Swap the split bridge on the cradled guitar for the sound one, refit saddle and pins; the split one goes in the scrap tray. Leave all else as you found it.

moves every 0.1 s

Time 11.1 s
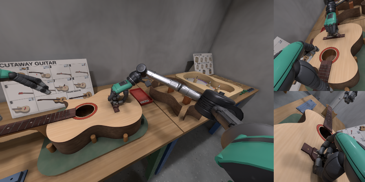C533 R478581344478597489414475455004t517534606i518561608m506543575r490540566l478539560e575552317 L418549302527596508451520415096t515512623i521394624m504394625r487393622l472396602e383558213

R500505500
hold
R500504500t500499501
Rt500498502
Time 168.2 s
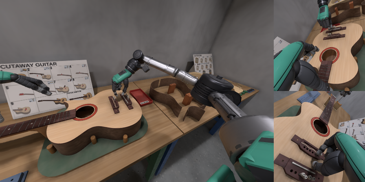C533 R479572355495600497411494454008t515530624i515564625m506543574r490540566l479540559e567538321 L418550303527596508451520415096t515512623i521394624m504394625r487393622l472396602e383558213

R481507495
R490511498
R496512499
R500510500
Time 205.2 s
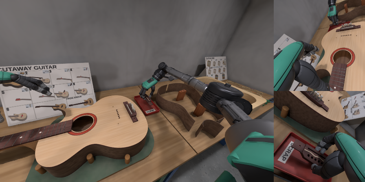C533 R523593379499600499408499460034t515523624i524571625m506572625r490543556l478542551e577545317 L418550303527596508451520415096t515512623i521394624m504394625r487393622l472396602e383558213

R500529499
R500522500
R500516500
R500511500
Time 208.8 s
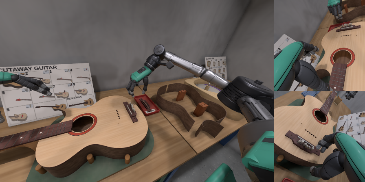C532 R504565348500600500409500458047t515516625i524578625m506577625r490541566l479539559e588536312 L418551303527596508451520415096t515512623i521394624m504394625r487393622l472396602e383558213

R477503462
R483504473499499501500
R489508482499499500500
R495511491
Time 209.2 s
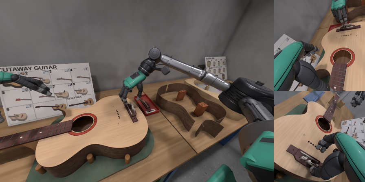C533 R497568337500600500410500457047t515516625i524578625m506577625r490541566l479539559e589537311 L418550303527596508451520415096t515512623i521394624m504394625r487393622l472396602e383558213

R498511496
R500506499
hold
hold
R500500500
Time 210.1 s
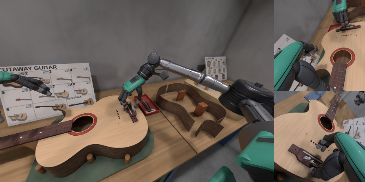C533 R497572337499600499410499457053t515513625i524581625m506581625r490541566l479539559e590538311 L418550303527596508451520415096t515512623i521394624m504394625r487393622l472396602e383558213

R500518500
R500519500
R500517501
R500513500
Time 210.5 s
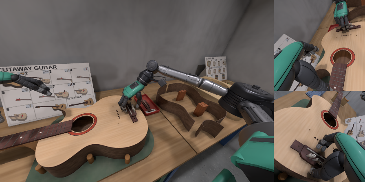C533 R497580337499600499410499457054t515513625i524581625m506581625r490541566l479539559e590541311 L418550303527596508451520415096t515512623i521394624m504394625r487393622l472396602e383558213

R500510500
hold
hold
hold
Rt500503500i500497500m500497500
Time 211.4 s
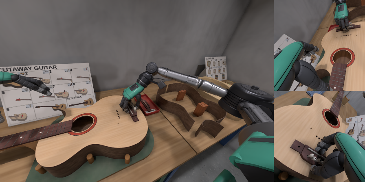C533 R497581337500600500410500457036t515520625i524570626m506570626r490541566l479539559e590541311 L418550303527596508451520415096t515512623i521394624m504394625r487393622l472396602e383558213

Rt501508498i499498499m500498499r500500497l500500497
Rt501509498
R500501500t501509499i500496500m500496499r500500497
Ri500496500r500500497l501500498
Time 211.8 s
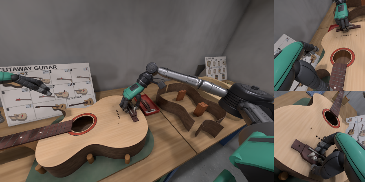C533 R497581337499600500410499457034t515521624i524570625m506571625r490541563l479540556e591541311 L418550303527596508451520415096t515512623i521394624m504394625r487393622l472396602e383558213

Rl501501498
Rr500500497l500501498
hold
Rr500501497l500500498
hold
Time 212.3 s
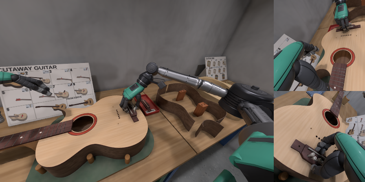C533 R497581337499600500410499457034t515521625i524570626m506571625r490541559l479540553e591541311 L418550303527596508451520415096t515512623i521394624m504394625r487393622l472396602e383558213

R500498500
R500494500r500501498l500501499
R500490500
R500487499e499493501
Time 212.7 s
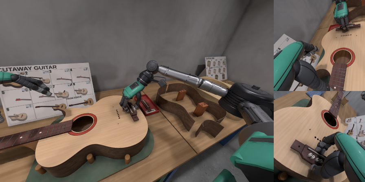C533 R497579337499600500410499457034t515521625i524570626m506571625r490542557l478541552e591541311 L418550303527596508451520415096t515512623i521394624m504394625r487393622l472396602e383558213

R497487498
R493488497t500509499i500495499m500495499
R485493494500501500500
R477497491
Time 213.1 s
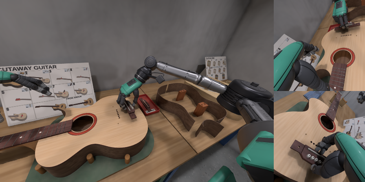C533 R493575335499600500409499458034t515521625i524569626m507570625r490542556l478541552e589539312 L418550303527596508451520415096t515512623i521394624m504394625r487393622l472396602e383558213

R473499488500501500500
R472500488500501501500
R474500489500502501500
R479501491
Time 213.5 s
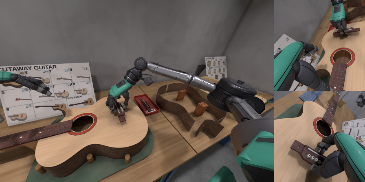C533 R482575331499600499409499460034t515521625i524569626m507570625r490542556l478541552e582539315 L418550303527596508451520415096t515512623i521394624m504394625r487393622l472396602e383558213

R487504494
R494506497
R499505499
hold
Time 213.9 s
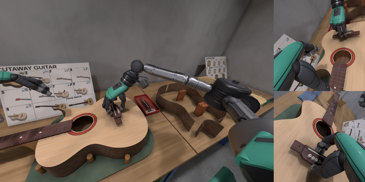C533 R479577329499600499408499460034t515521625i524569626m507570625r490542556l478541552e580540316 L418550303527596508451520415096t515512623i521394624m504394625r487393622l472396602e383558213

hold
hold
hold
R499500500500501500500
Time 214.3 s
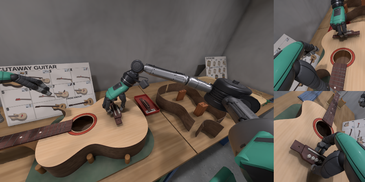C533 R479577329499600499408499460034t515521625i524569626m507570626r490542556l478541552e580540316 L418550303527596508451520415096t515512623i521394624m504394625r487393622l472396602e383558213

R499501499500503500500e502496499
R499502499500504500500
R500503499501503500500
R500504499
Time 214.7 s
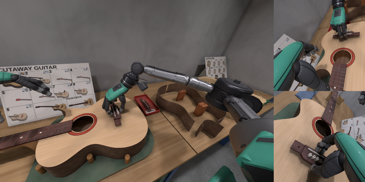C532 R479578329499600500407499464034t515521625i524569626m507570626r490542556l478541552e580539316 L418550303527596508451520415096t515512623i521394624m504394625r487393622l472396602e383558213

R500505500
R500504500t501510498
hold
hold
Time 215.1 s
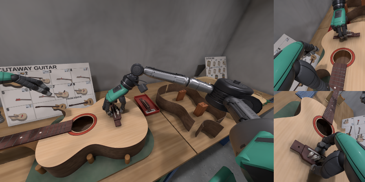C533 R479580329499600500407499464034t515521625i524569625m507570626r490542556l478541552e581540316 L418550303527596508451520415096t515512623i521394624m504394625r487393622l472396602e383558213

hold
hold
hold
R500500500
R500502500
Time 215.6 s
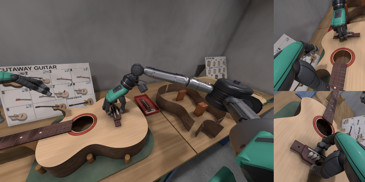C533 R479580329499600500407499464034t515521625i524569625m507570626r490542556l478541552e581540316 L418550303527596508451520415096t515512623i521394624m504394625r487393622l472396602e383558213

R500503500
R500504500
R500505500
R500499500
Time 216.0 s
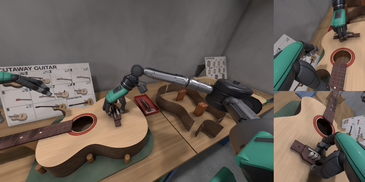C532 R479581330499600500407499464034t515520625i524569625m507570625r490542556l478541552e581540316 L418550303527596508451520415096t515512623i521394624m504394625r487393622l472396602e383559213

hold
hold
Ri499496499
Rt500510498
hold
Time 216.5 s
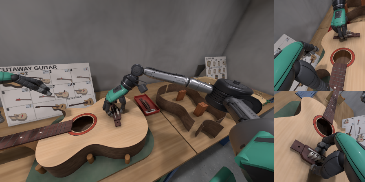C533 R479580329499600500407499464034t515521625i524569625m507570626r490542556l478541552e581540316 L418550303527596508451520415096t515512623i521394624m504394625r487393622l472396602e383558213

R500500500
hold
R501500500
hold
R501501500501499500500
hold
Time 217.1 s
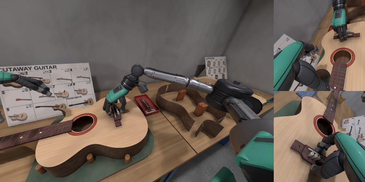C533 R479581329499600501407499463034t515521625i524569625m507570626r490542556l478541552e581540316 L418550303527596508451520415096t515512623i521394624m504394625r487393622l472396602e383558213

R500502500500500500500
R500502500
R500502500
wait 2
Rt500506499i500498499m500497499
Rt500501500i500499500m500499500
Rt500499500i500501500m500501500
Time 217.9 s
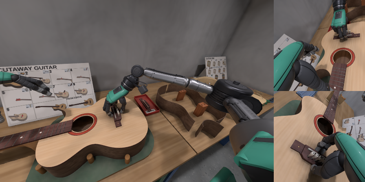C532 R479581330499600501407499463036t515520625i524570625m507571626r490542556l478541552e581540316 L418550303527596508451520415096t515512623i521394624m504394625r487393622l472396602e383558213

Rt500498500i500502500m500502500
Rt500498500i500502500m500502500
Rt500497500i500503500m500503500
Rt500493500i500508500m500508500r500499503l500499503
Rt500492500m500507500r500499505l500498504
Rt500492500r500499504l500499503
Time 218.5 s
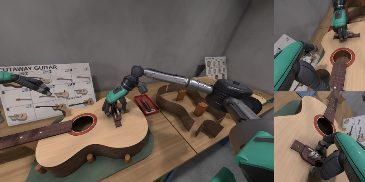C533 R479581330499600501407499463048t515515624i524578625m507578626r490541559l478540554e581540316 L418550303527596508451520415096t515512623i521394624m504394625r487393622l472396602e383558213

Rr500498504l500500503
R500499500r500498503l500500503
R500494500r500499503l500500502
R500488500t500499500l500500501
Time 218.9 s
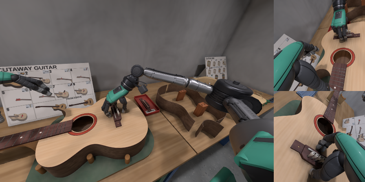C533 R479581330499600501407499463054t515511624i524579625m507580626r490539564l478540558e581540316 L418550303527596508451520415096t515512623i521394624m504394625r487393622l472396602e383558213

R500483500t500503500r500500502l501500501
R500482499t500504500r500501502l501499502
R501484499499500502500l501499501
R502487499498499504500
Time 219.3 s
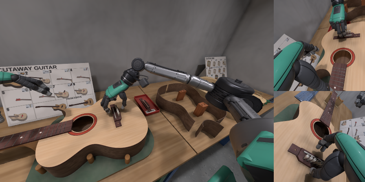C533 R479574329498600500407498463051t515514624i524579625m507580626r490540566l479539560e581539316 L418550303527596508451520415096t515512623i521394624m504394625r487393622l472396602e383558213

R503491498497498507500
R504493498496498509500
R504495498495498509500
R504496498496498507500
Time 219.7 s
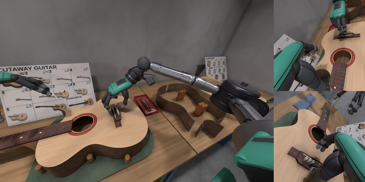C533 R480571328487599495409486461051t515514624i524579625m507580626r490540566l479539559e585540314 L418550303527596508451520415096t515512623i521394624m504394625r487393622l472396602e383558213

R502498498497499505500
R501498499
hold
hold
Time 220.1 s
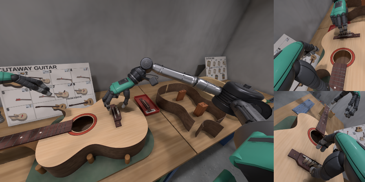C533 R481570328482598492410481461051t515514624i524579625m507580626r490540566l479539559e586541313 L418550303527596508451520415096t515512623i521394624m504394625r487393622l472396602e383558213

hold
Rt503502500i500503500
Rt527516499i501516499m500510502r499500502l500500501
Rt549538487i502536493m499530501r498507531l500499511
Rt549558470i502549481m498552492r494546554l493518538
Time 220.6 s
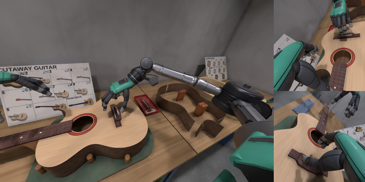C533 R481570328482598492410481461051t555538619i526607622m506601628r490541587l479538567e586541313 L418550303527596508451520415096t515512623i521394624m504394625r487393622l472396602e383558213

Rt521566457i501543476m498555480r492590536l482558540
Rt493554461i500522484r491590502l480581512
Ri500509492m499516488r499554482l488559491
Rt492510493m499508493l496520489
